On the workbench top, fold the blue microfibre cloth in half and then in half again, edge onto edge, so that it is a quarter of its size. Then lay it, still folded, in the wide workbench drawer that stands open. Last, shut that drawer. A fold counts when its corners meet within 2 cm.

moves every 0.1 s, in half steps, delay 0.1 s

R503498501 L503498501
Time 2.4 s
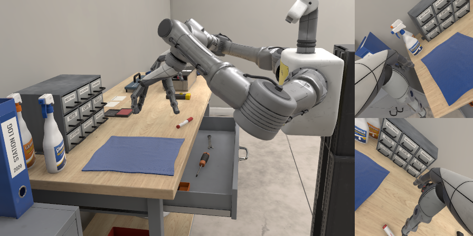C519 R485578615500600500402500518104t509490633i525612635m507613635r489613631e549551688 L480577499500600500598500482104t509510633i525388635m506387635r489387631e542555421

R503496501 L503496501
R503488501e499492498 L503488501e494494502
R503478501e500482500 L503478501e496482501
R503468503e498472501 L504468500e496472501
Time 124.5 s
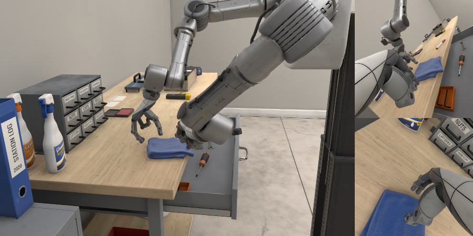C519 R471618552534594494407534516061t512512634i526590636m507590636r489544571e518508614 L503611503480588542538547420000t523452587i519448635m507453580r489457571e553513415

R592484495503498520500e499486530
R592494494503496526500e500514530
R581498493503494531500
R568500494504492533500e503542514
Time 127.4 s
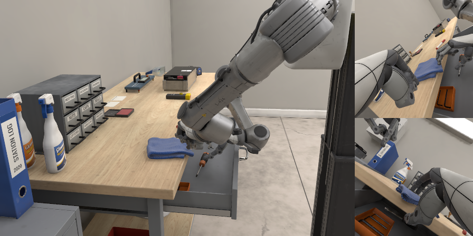C519 R514635546421561494439421495061t512512634i526590636m507590636r489544571e555581624 L503610503480588542538547420000t523452587i519448635m507453580r489457571e553513415

R456504497e511506507
R466500500e511508507
R482498503e507506506
hold
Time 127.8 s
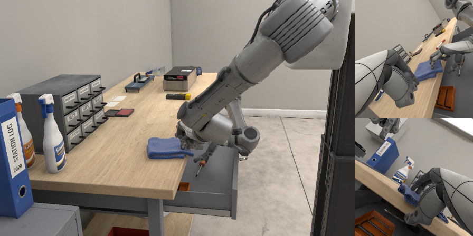C519 R506635545421562495439421495061t512512634i526590636m507590636r489544571e557583625 L503611503480588542538547420000t523452587i519448635m507453580r489457571e553513415

R503498501
hold
Rt501503500i500499500m500498500
Rt501507500i500495500m500495500
R501496502t502510500i500492500m500491500
R501494502t502511500i500490500m500489500
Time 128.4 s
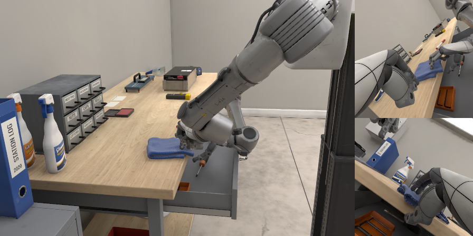C519 R506635545421561494439421495054t513516634i526587636m507587636r489544571e557583625 L503610503480588542538547420000t523452587i519448635m507453580r489457571e553513415

R501494502t502510500i500489500m500489500
Rt502509500i500489499m500489499
R501496502t501509500i500488499m500488499
R501494502t501509500i500488499m500488499
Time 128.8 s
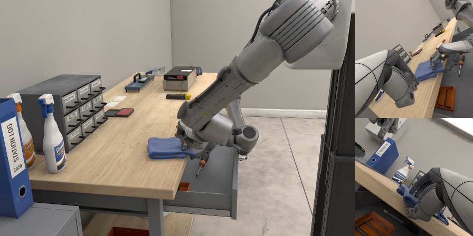C519 R505634545421561494439421495030t515528634i526574636m507574635r489544571e557583626 L503610503480588542538547420000t523452587i519448635m507453580r489457571e553513415

Rt502509500i500489500m500489500
R503496501t500503499i499498499m500498499
R502496499t501511497i499494498m499493497r500500498
R502496499t502518494i498489496m499489495r500500497
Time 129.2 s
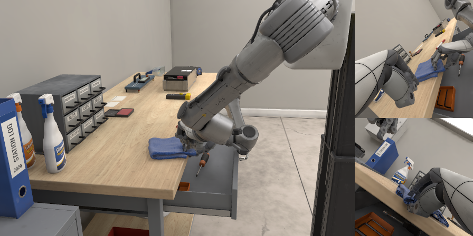C519 R505634545421561494439421495014t516537634i526567635m507567636r489544571e556582626 L503610503480588542538547420000t523452587i519448635m507453580r489457571e553513415

R501496502t501518494m499488496r500500497
R501496502t501512496r500500497
R501496502t500511496r500500497
Rt500512495r500500497
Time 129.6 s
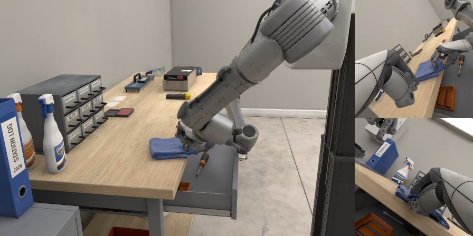C519 R505633545421561494439421495003t518544632i525563635m506562634r489544567e556582626 L503610503480588542538547420000t523452587i519448635m507453580r489457571e553513415

Rt501512495i499491497r500500497
Rt501512495r500501497
Rt501512495r500501497
Rt501512495r500501497
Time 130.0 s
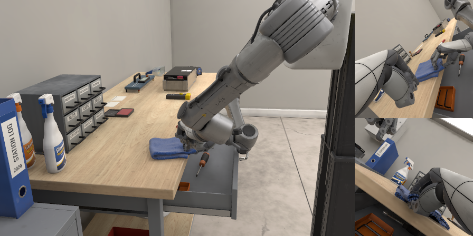C519 R505633545421561494439421495002t518544632i526563635m506562634r489544563e556582626 L503610503480588542538547420000t523452587i519448635m507453580r489457571e553513415

Rt501512495r500501498
Rt501512495
Rt501512495r500501499
Rt501512495
Rt501512496m500492497
R503498501t501512496
R503488501t501513495
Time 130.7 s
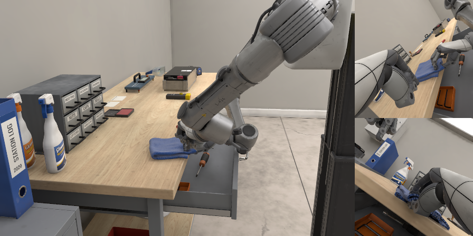C519 R505633545421561494439421495002t518544632i526563635m506562635r489546560e556582626 L503610503480588542538547420000t523452587i519448635m507453580r489457571e553513415

R500478500t501513495i498491497m500492496
R494470496500504500500t501513495
R489466493500508500500t501513495
R489468493500510500500t501512495
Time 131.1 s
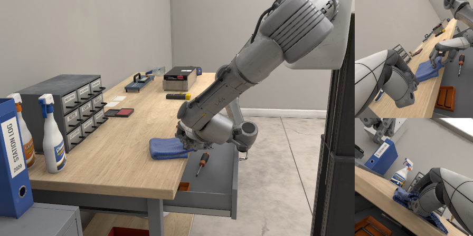C519 R504628544421562496438421496002t518544632i526562635m507561634r489546560e555581626 L503610503480588542538547420000t523452587i519448635m507453580r489457571e553513415

R492474495500510500500t501512496e492494484
R497484497t501512496
Rt501512496m499493497
Rt501512496
